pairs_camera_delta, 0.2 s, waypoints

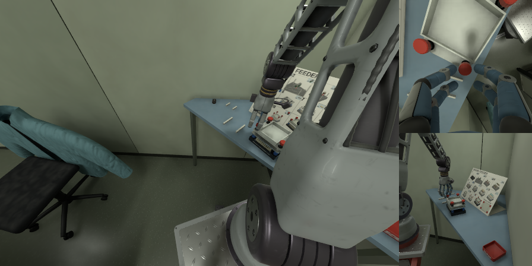R 258 -47 614, 0 69 73, -44 65 -62, 31, tips 18 -23 147, 18 24 147, -18 23 146, -18 -23 147. Base. Camera 527, 0 -69 -73

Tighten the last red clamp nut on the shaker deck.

position x=+0 y=+0 z=+0 rotation rx=+0.0 ry=+0.0 rz=+0.1 grip=-1 thumb thumb_x=+0 thumb_y=+1 thumb_z=+0 index index_x=+0 index_y=-1 index_z=+0 middle middle_x=+0 middle_y=-1 middle_z=+0 ring ring_x=+0 ring_y=+0 ring_z=+0 | base forward=+0 left=+0 turn_left=+0.0
